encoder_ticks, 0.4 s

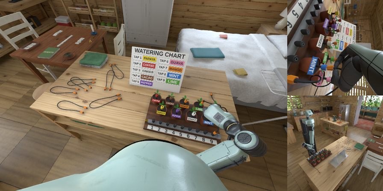R joints 55 13 125 56 -98 -101, 510 -287 972, 68 -38 -63, 52 86 4, 0, tips 20 43 128, 26 64 130, 8 54 76, -14 52 68. Torso joints 576. Base. Camera 101 20 1548, 59 15 -79, 25 -97 0
2669,2192,3468,2681,932,897,0,20,43,128,26,64,130,8,54,76,-14,52,68,576,0,0,2048

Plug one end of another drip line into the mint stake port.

2670,2182,3457,2677,940,882,0,23,50,126,26,58,128,8,54,76,-14,51,68,575,0,0,2048
